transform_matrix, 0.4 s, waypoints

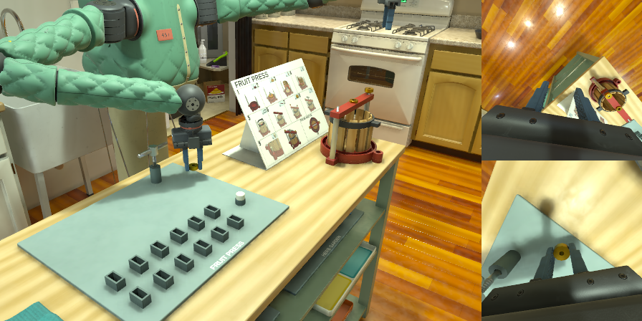R 593 -342 45, 0 0 -100, 59 81 0, 28. L 812 483 381, 0 0 -100, 55 -84 0, 50. Base. Camera 1397 -1096 615, -57 69 -45, 77 63 0
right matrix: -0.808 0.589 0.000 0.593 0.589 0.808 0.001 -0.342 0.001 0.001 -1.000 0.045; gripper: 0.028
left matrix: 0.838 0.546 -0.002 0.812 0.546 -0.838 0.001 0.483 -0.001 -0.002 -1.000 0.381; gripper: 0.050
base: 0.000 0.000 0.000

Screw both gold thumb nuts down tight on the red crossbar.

right matrix: -0.845 0.535 0.002 0.614 0.535 0.845 0.003 -0.318 0.000 0.003 -1.000 0.140; gripper: 0.000
left matrix: 0.498 0.867 -0.004 0.833 0.867 -0.498 0.001 0.394 -0.001 -0.004 -1.000 0.375
base: 0.000 0.000 0.001
